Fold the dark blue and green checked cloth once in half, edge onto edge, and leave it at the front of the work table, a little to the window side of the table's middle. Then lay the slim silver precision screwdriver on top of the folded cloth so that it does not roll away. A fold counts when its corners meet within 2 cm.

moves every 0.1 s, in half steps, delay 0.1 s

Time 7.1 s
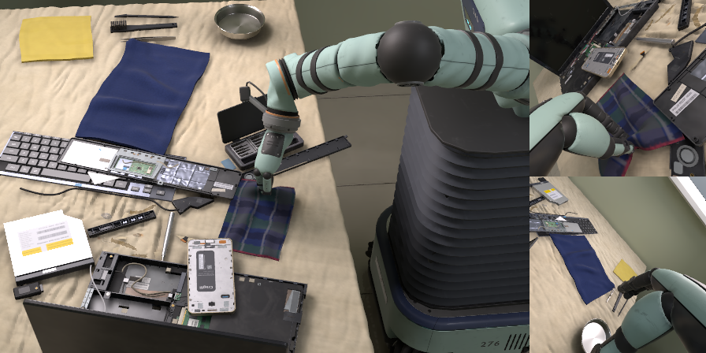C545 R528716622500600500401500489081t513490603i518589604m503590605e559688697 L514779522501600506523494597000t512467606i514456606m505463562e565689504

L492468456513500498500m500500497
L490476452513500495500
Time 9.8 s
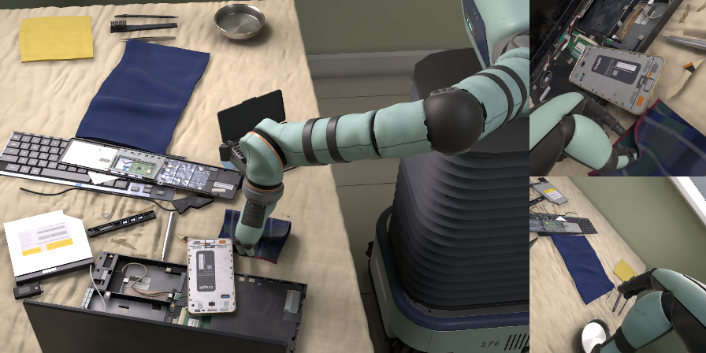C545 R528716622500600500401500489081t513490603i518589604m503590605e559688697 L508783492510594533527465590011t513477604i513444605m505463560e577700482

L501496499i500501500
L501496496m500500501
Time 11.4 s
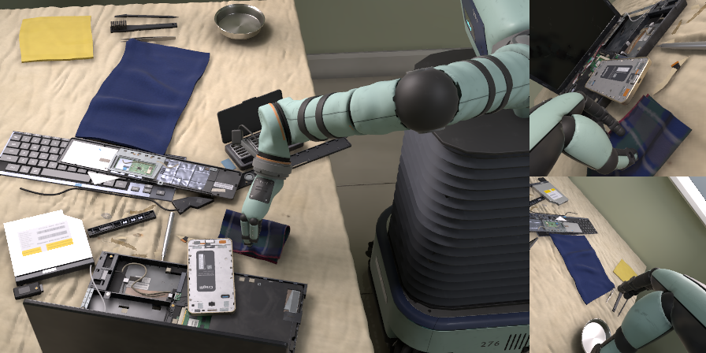C545 R528716622500600500401500489081t513490603i518589604m503590605e559689697 L509785498499600497529503596011t513477604i513445605m505463562e569699491

L533502512e508510486
L530502512e508512486
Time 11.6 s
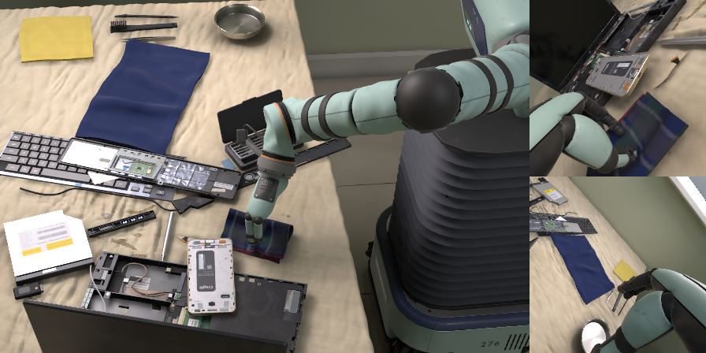C545 R528716622500600500401500489081t513490603i518589604m503590605e559689697 L512785500499600497529503596008t514475604i513444605m505463562e570698490

L520502508t498504501
L509498503
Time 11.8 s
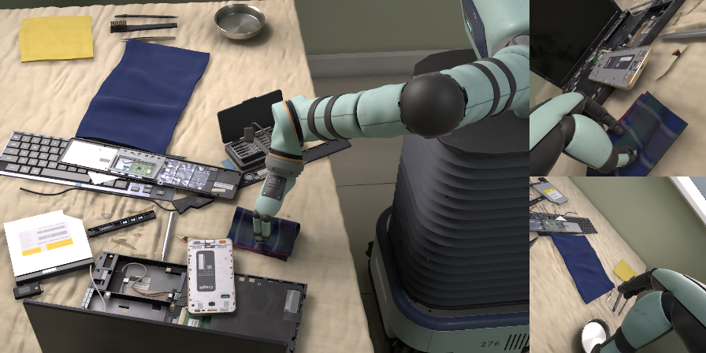C545 R528716622500600500401500489081t513490603i518589604m503590605e559689697 L515785501499600497529503596008t514474604i513444605m505463562e571699488

L506480500t497505502
L503462497501502499500t497505501
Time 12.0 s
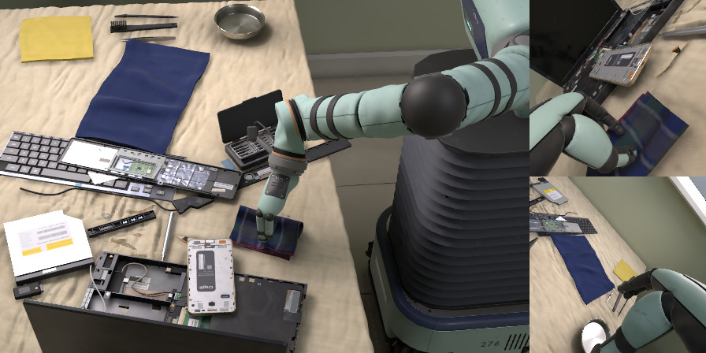C545 R528716622500600500401500489081t513490603i518589604m503590605e559689697 L515785501499600497529503596010t513476604i513444605m505463562e572698488

L503458494501512499500t499501500
L501464493501522499500t501499499
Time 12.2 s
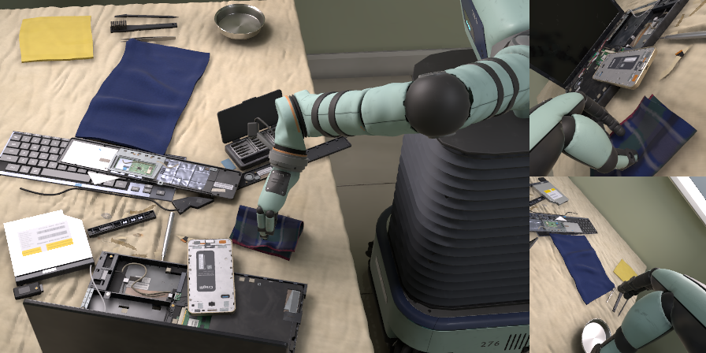C545 R528716622501600500401501489081t513490603i518589604m503590605e559689697 L515782501499600498530502595012t512479605i513444605m505463562e573697487

L500468489503530497500
L498470484503534497500t501499500
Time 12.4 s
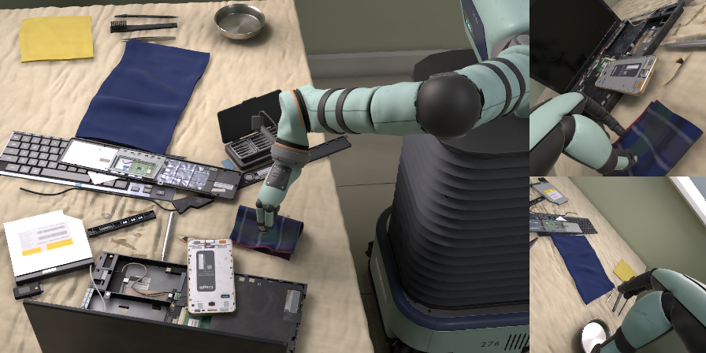C545 R528716622500600500401500489081t513490603i518589604m503590605e559689697 L515777500500600499541501591012t512478605i513444605m505463562e579696483

L499470483504536498500
L499470483504538498500
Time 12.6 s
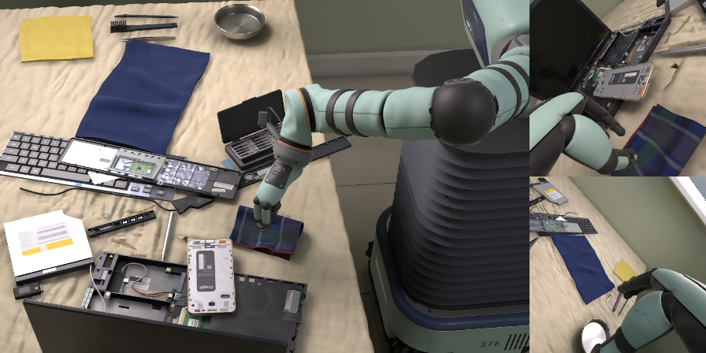C545 R528716622500600500401500489081t513490603i518589604m503590605e559689697 L515774498501600500553500585011t512478604i513444605m505463562e584696479

L499470483503538497500
L498470484503536497500
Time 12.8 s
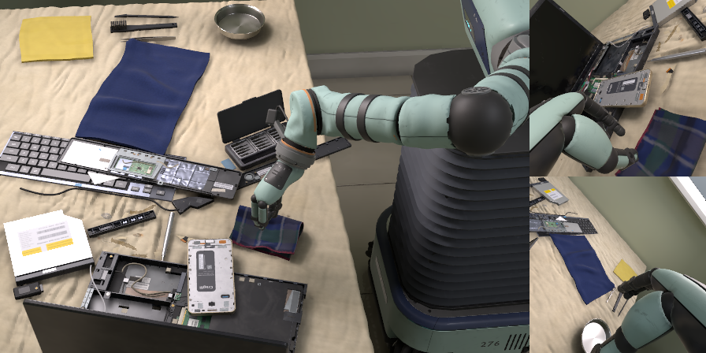C545 R528716622500600500401500489081t513490603i518589604m503590605e559689697 L515772496502600501562498579011t512477605i513444605m505463562e587697477

L498470484503536497500
L498470484504538498500
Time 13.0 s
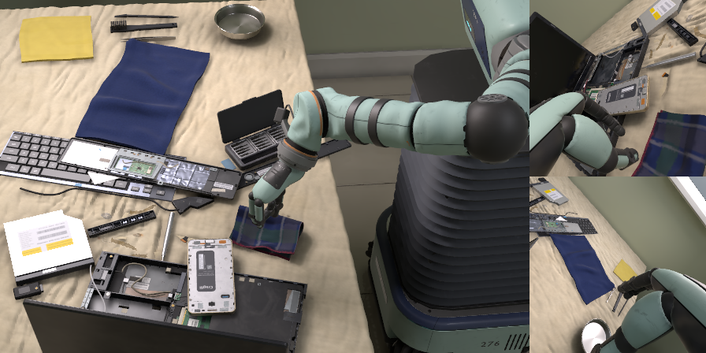C545 R528716622500600500401500489081t513490603i518589604m503590605e559689697 L514769495503600501572497569011t513477605i513444605m505463562e591697474

L498470484504536498500
L500472486503534497500
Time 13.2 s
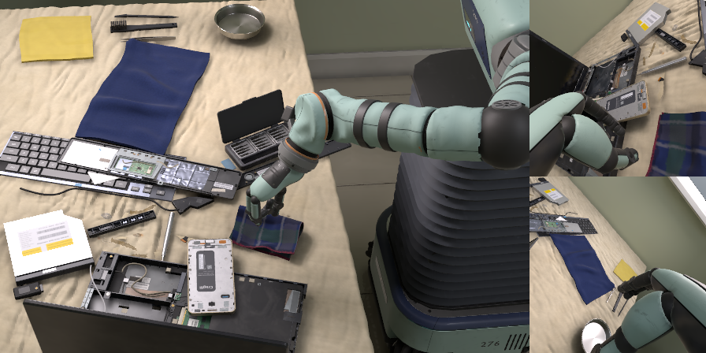C545 R528716622500600500401500489081t513490603i518589604m503590605e559689697 L514766493504600502582495558011t513477605i513444605m505463562e596698472

L501478490501526499500
L501484493500518500500
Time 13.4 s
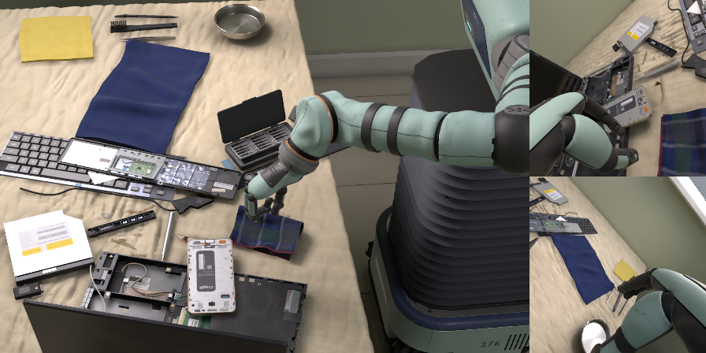C545 R528716622500600500401500489081t513490603i518589604m503590605e559689697 L514763491506600503588494546011t513477605i513444605m505463562e599698471

hold
hold
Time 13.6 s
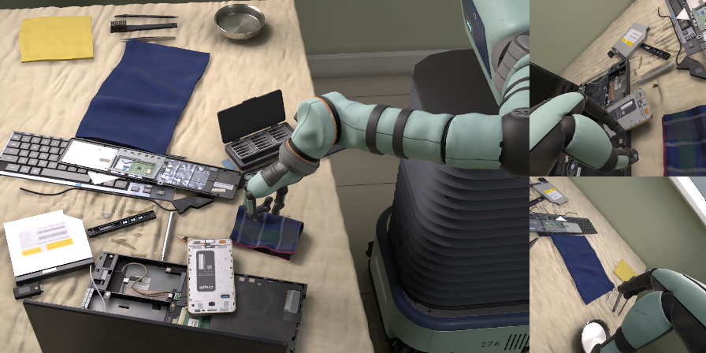C545 R528716622500600500401500489081t513490603i518589604m503590605e559689697 L514761490506600502592494540011t513477605i513444605m505463562e600699470

L501496501
hold
hold
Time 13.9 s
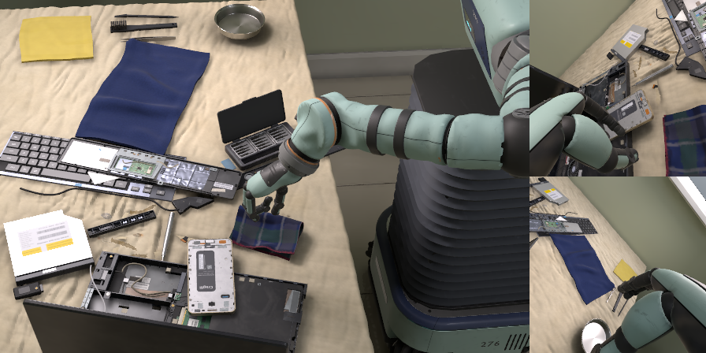C545 R528716622500600500401500489081t513490603i518589604m503590605e559689697 L513761490506600502592494539011t513477605i513444605m505463562e600699470

hold
L503498503501500499500
hold
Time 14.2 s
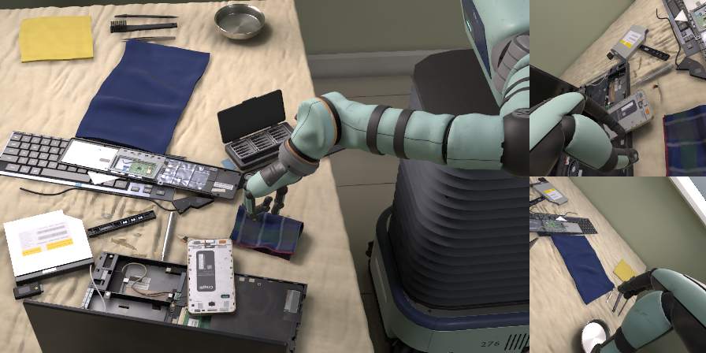C545 R528716622500600500401500489081t513490603i518589604m503590605e559689697 L513761490506600502592493539011t513477605i513444605m505463562e600699470

L503496503
hold
hold
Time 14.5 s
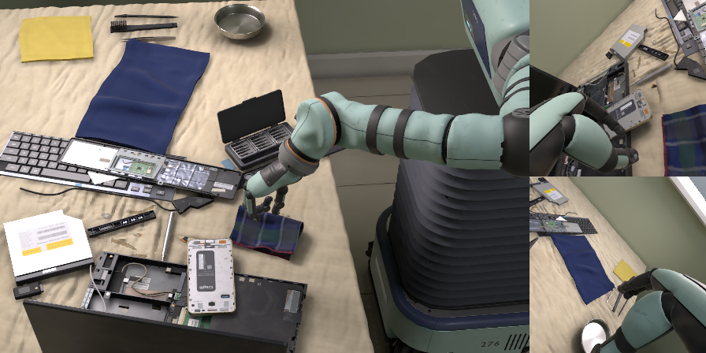C545 R528716622500600500401500489081t513490603i518589604m503590605e559689697 L514761490507600503592493539011t513477605i513444605m505463562e600699470

hold
Lt500501500i500498500
Lt500508501i499490501
Lt500519501i499478501
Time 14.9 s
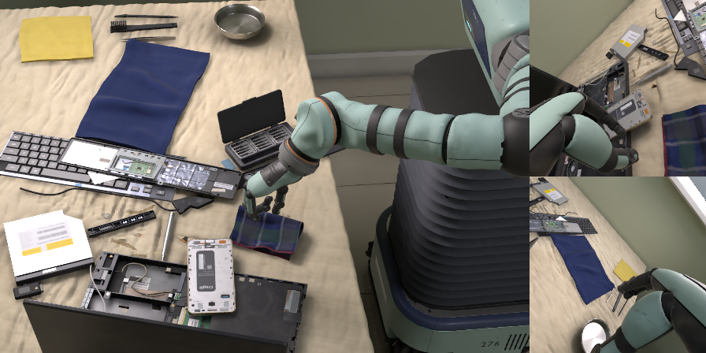C545 R528716622500600500401500489081t513490603i518589604m503590605e559689697 L514761490507600503592493539012t512478605i513443605m505463562e600699470

Lt500528499i500473499
Lt500525497i501477497
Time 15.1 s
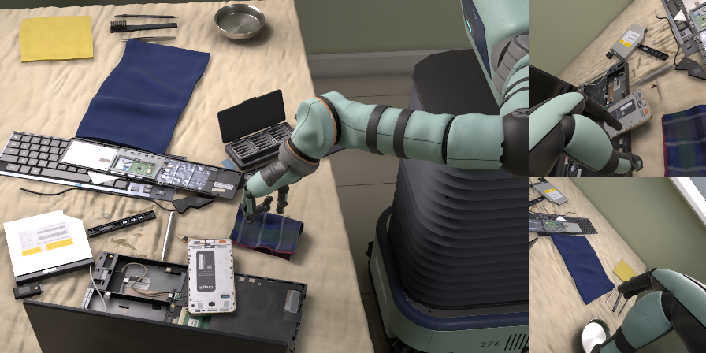C545 R528716622500600500401500489081t513490603i518589604m503590605e559689697 L514761490507600503592493539031t512489606i512429607m505463562e600699470

hold
hold
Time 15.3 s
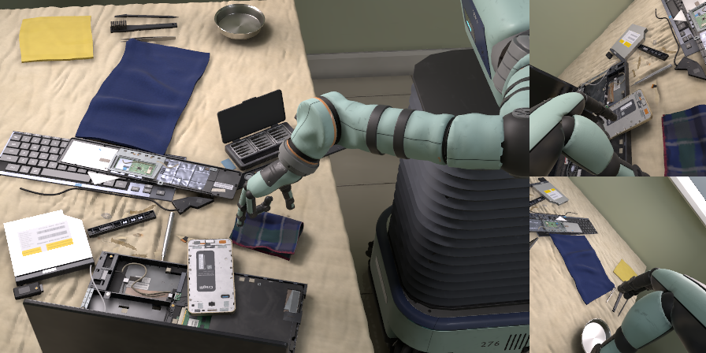C545 R528716622500600500401500489081t513490603i518589604m503590605e559689697 L514761490507600503592493539055t512506604i512414605m505463562e600699470

Lt500503500
hold
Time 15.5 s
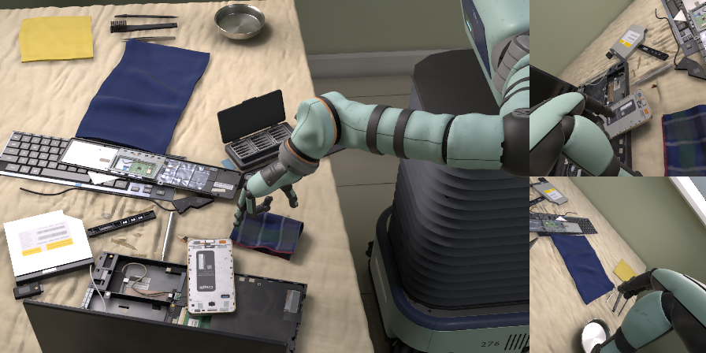C545 R528716622500600500401500489081t513490603i518589604m503590605e559689697 L514761490507600503592493539060t512509603i513411604m505463562e600699470

hold
hold
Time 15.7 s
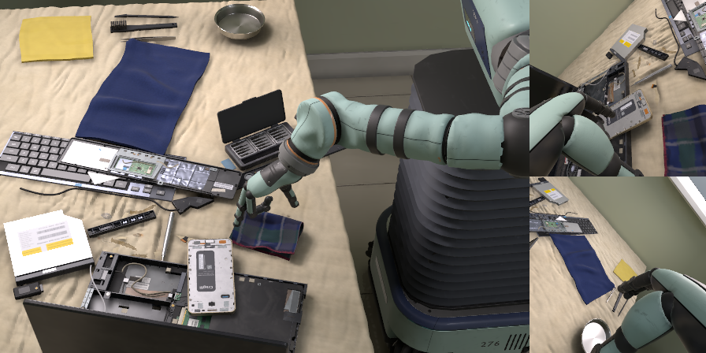C545 R528716622500600500401500489081t513490603i518589604m503590605e559689697 L514761490507600503592493539061t512510603i513411604m505463562e600699470

L483500506499508501500t501491500i500505501
L459504511499518504500t501487497i500510499e461496515
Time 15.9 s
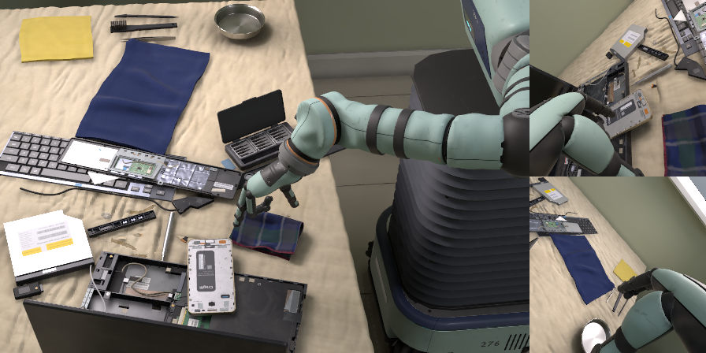C545 R528716622500600500401500489081t513490603i518589604m503590605e559689697 L512761491506600502593493537058t513508604i513412604m505463562e599699471

L437508515499526504500t500485490i500515491
L421510519500532506500t500488487i500514486
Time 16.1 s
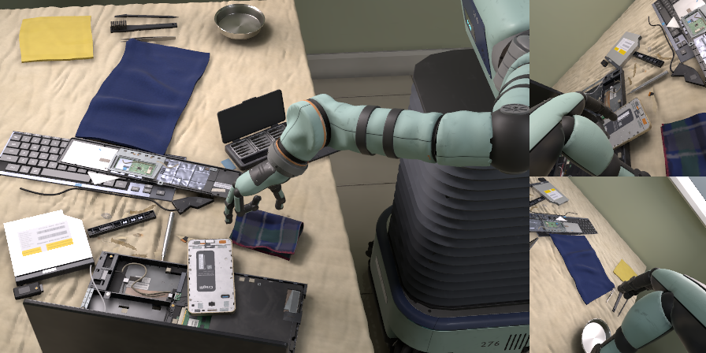C545 R528716622500600500401500489081t513490603i518589604m503590605e559689697 L507762492506600502595494530046t513500602i513420604m505463562e597698472

L414514521500534506500t500490490i500510489
L416514520499536507500t501490495i501510495
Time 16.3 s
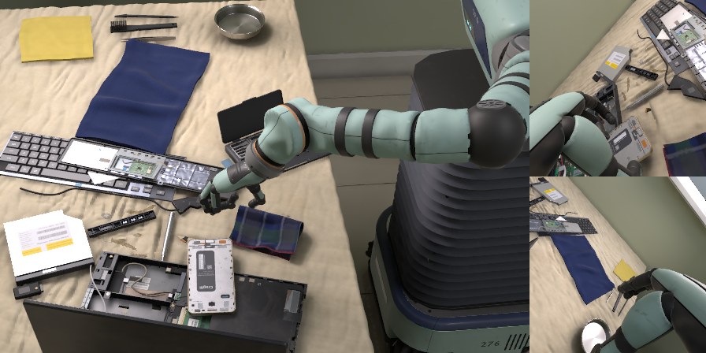C545 R528716622500600500401500489081t513490603i518589604m503590605e559689697 L495765495505600501599495515031t513490592i513431592m505463562e586700476

L421518519497534509500t500490498i501510499
L428524518499530507500t500495499i501505500
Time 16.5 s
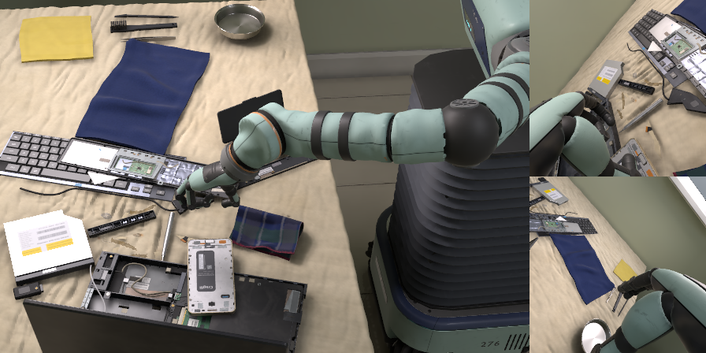C545 R528716622500600500401500489081t513490603i518589604m503590605e559689697 L488766496503600500600497504024t514486591i513436592m505463562e582702478

L437532515500518506500i501505500
L445538514i500504500
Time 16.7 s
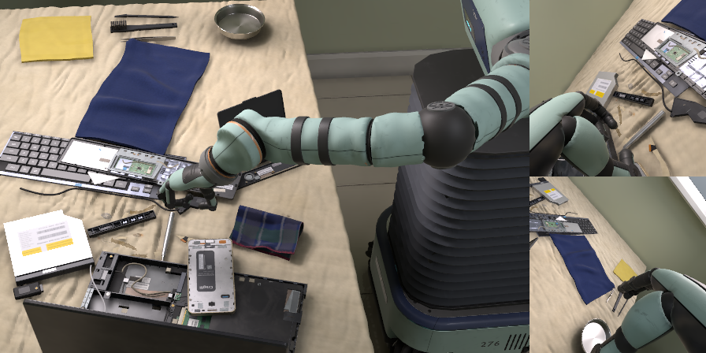C545 R528716622500600500401500489081t513490603i518589604m503590605e559689697 L480770498502600500600498494018t514482590i514439592m505463562e575707481

L459536511
L472528507t501497500
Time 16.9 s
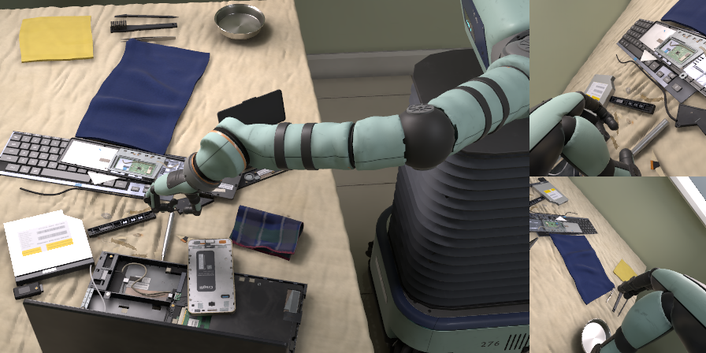C545 R528716622500600500401500489081t513490603i518589604m503590605e559689697 L474774499501600500600499493017t514482590i514442592m505463562e570711485

L487514505t501496500
Lt500499500i500502499
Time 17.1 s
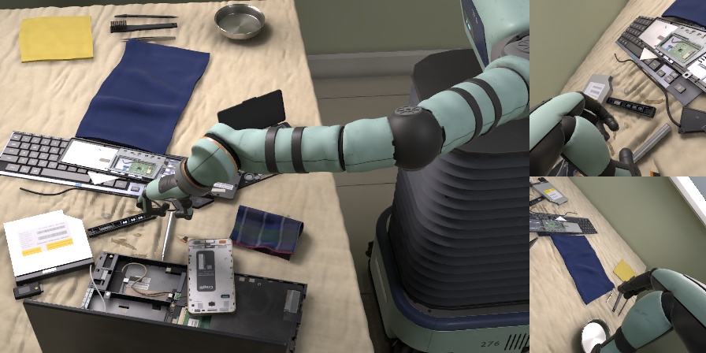C545 R528716622500600500401500489081t513490603i518589604m503590605e559689697 L472777500501600500600499493015t514481590i514443592m505463562e566715488

Lt500497499i501504498m500500498
Lt500501500i500501500m500501500
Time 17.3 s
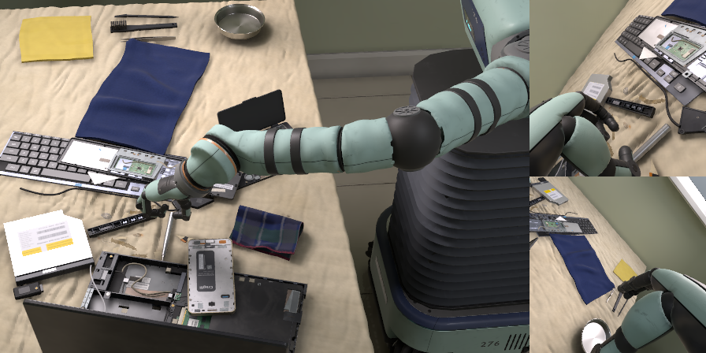C545 R528716622500600500401500489081t513490603i518589604m503590605e559689697 L472778500500600500600500493013t514480590i514444591m505463562e566715488

L501496501t500497500i500502500m500500499
Lt500499501i499498501m500500501
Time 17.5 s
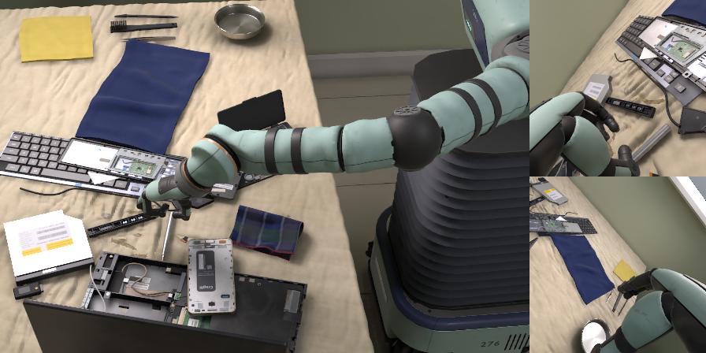C545 R528716622500600500401500489081t513490603i518589604m503590605e559689697 L472778500500600500600500493012t514479590i515445591m505464562e566715488

L503506500500502500500
L503522500e488514510
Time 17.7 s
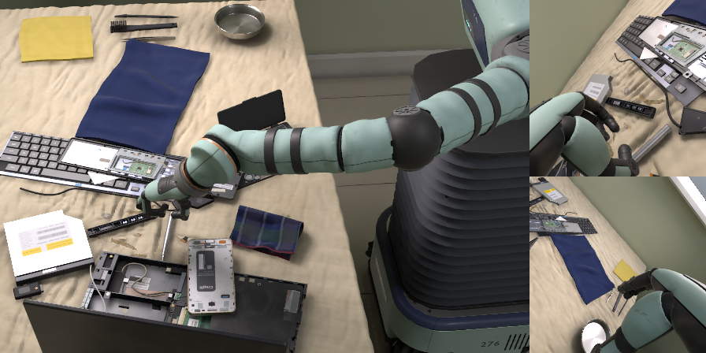C545 R528716622500600500401500489081t513490603i518589604m503590605e559689697 L471778500500600500600500493011t514477591i514444591m505464562e566716488

L501530499i500499500
L501528499
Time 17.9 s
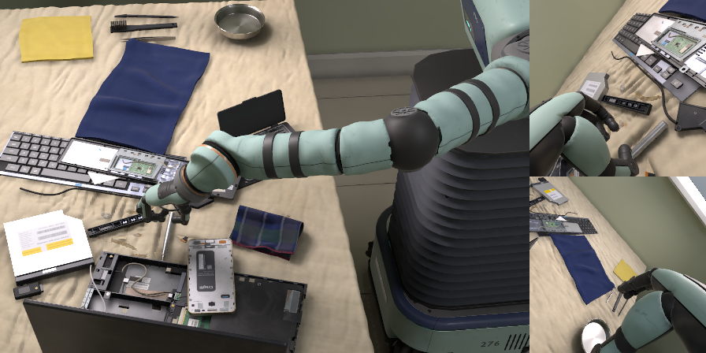C545 R528716622500600500401500489081t513490603i518589604m503590605e559689697 L471782500500600500600500493011t514477591i514444591m505463562e565717489

L503524500
L503518503
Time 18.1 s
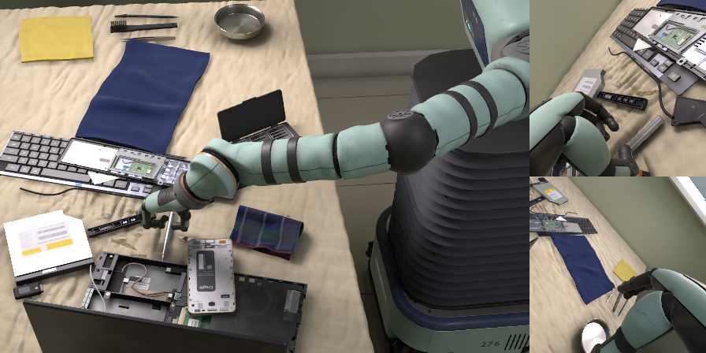C545 R528716622500600500401500489081t513490603i518589604m503590605e559689697 L471785499500600500600500493011t514477591i514443591m505463562e565718489

L503516503
L504516501
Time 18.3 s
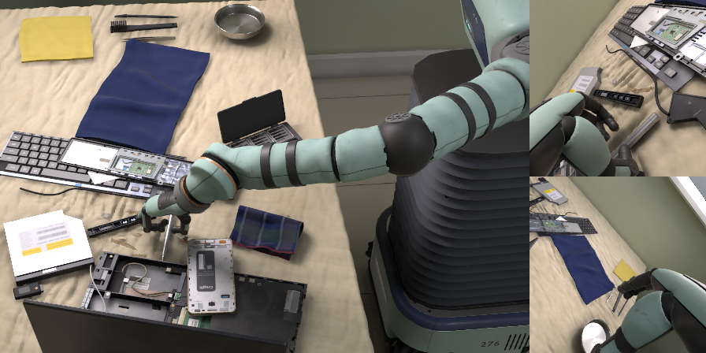C545 R528716622500600500401500489081t513490603i518589604m503590605e559689697 L471787500500600500600500492012t514477591i514443591m505463562e564720490

L503510500
hold
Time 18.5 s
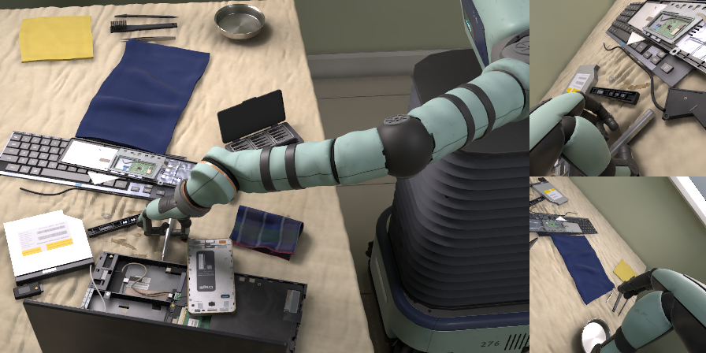C545 R528716622500600500401500489081t513490603i518589604m503590605e559689697 L471789500500600500600500492011t514477591i514444591m505463562e564721490

hold
Lt500501500
Lt500495500i500504501
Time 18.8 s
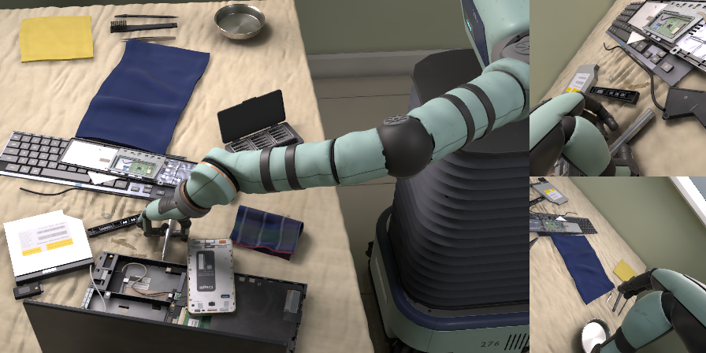C545 R528716622500600500401500489081t513490603i518589604m503590605e559689697 L471789499500600500600500493011t514477591i515444591m505463562e564721490

hold
Li500504501
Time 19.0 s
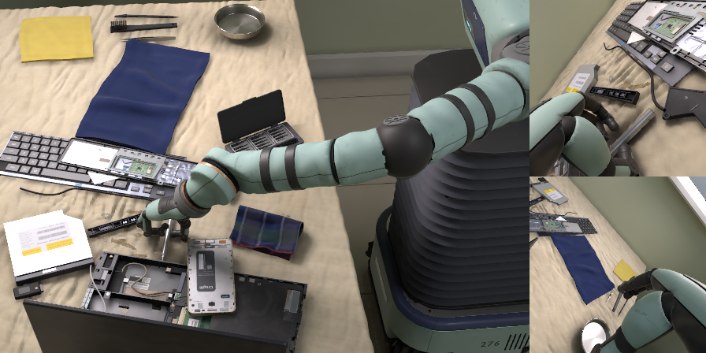C545 R528716622500600500401500489081t513490603i518589604m503590605e559689697 L471789499500600500600500493009t514476591i515445591m505463562e564721490

Li500505500
hold
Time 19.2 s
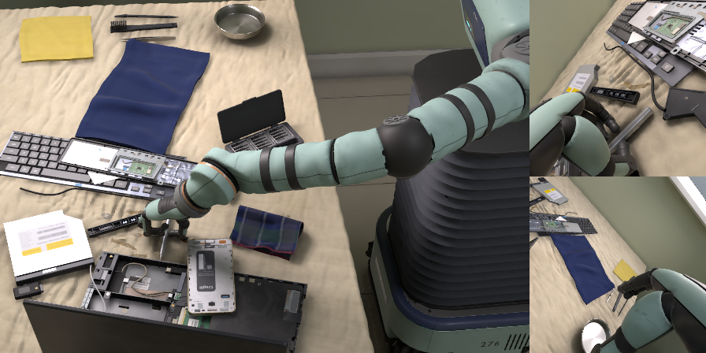C545 R528716622500600500401500489081t513490603i518589604m503590605e559689697 L471789499500600500600500493004t514473591i515448591m505463562e564721490

Lt500499500i500505500
Lt500498500i500504501
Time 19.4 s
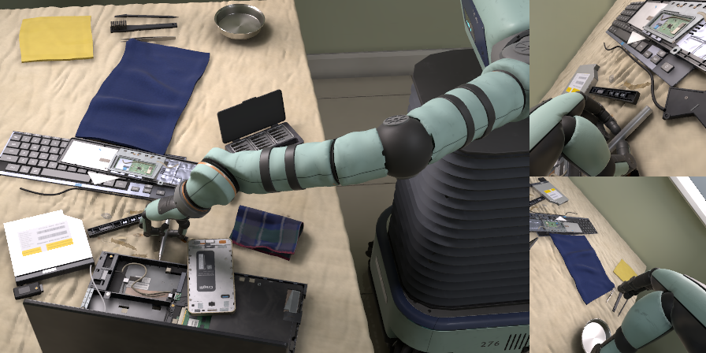C545 R528716622500600500401500489081t513490603i518589604m503590605e559689697 L471789499500600500600500493002t514472590i515451591m505463562e564721490

Li500504501
Lt500500499i500500499
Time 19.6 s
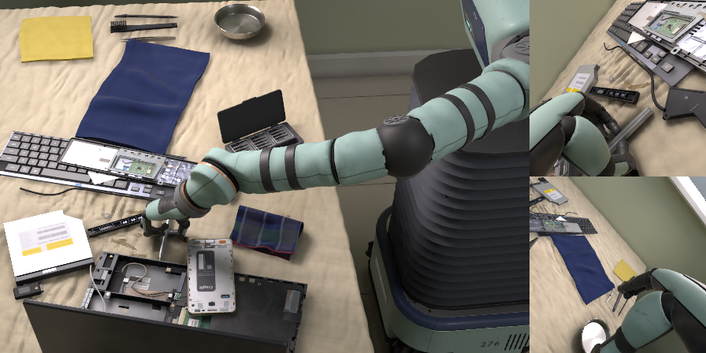C545 R528716622500600500401500489081t513490603i518589604m503590605e559689697 L471789499500600500600500493001t514472591i515453592m505463562e564721490

Lt501498498i501502498m500500499
L504500501t501495497i501504497m500500497
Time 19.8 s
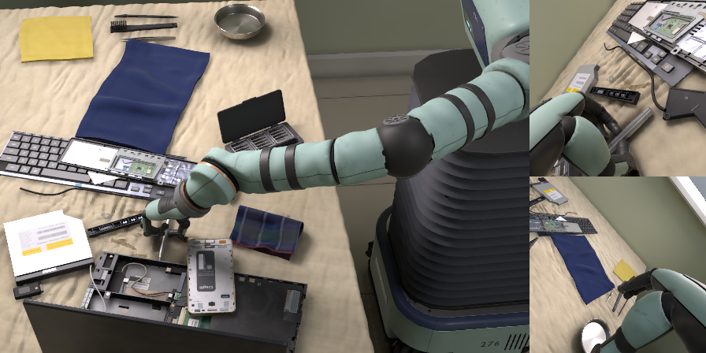C545 R528716622500600500401500489081t513490603i518589604m503590605e559689697 L471789499500600500600500493001t514472590i516453591m505463562e564721490

hold
Lt501495498i501505498m500500497
